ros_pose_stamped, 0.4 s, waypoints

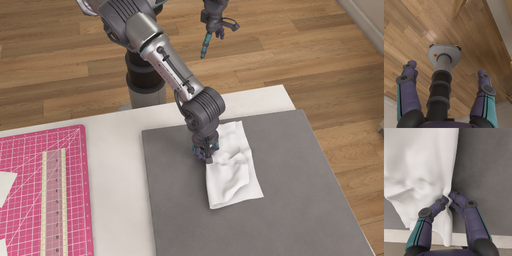R 432 -327 875, 7 7 -99, -74 -67 -10, 0, tips 0 -3 98, 8 4 98, -8 4 98. L 275 -24 902, 0 0 -100, 0 -100 0, 83, tips 0 50 96, 8 -49 97, -8 -49 97. Camera 583 -679 1510, -28 51 -82, 85 52 3
right_pose: {position: {x: 0.4324, y: -0.3272, z: 0.8753}, orientation: {x: -0.913, y: 0.405, z: -0.019, w: 0.047}}
right_gripper: {position: 0.0000}
right_thumb: {thumb_x: 0.0000, thumb_y: -0.0032, thumb_z: 0.0976}
right_index: {index_x: 0.0076, index_y: 0.0041, index_z: 0.0984}
right_middle: {middle_x: -0.0076, middle_y: 0.0043, middle_z: 0.0980}
left_pose: {position: {x: 0.2747, y: -0.0236, z: 0.9023}, orientation: {x: 1.000, y: 0.000, z: 0.000, w: 0.000}}
left_gripper: {position: 0.0832}
left_thumb: {thumb_x: 0.0000, thumb_y: 0.0500, thumb_z: 0.0960}
left_index: {index_x: 0.0076, index_y: -0.0493, index_z: 0.0967}
left_middle: {middle_x: -0.0076, middle_y: -0.0493, middle_z: 0.0967}

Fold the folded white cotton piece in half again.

right_pose: {position: {x: 0.4279, y: -0.3297, z: 0.8754}, orientation: {x: -0.913, y: 0.405, z: -0.019, w: 0.047}}
right_thumb: {thumb_x: 0.0000, thumb_y: 0.0149, thumb_z: 0.0873}
right_index: {index_x: 0.0076, index_y: -0.0109, index_z: 0.0906}
right_middle: {middle_x: -0.0076, middle_y: -0.0098, middle_z: 0.0906}
left_pose: {position: {x: 0.2748, y: -0.0239, z: 0.9023}, orientation: {x: 1.000, y: 0.000, z: 0.000, w: 0.000}}
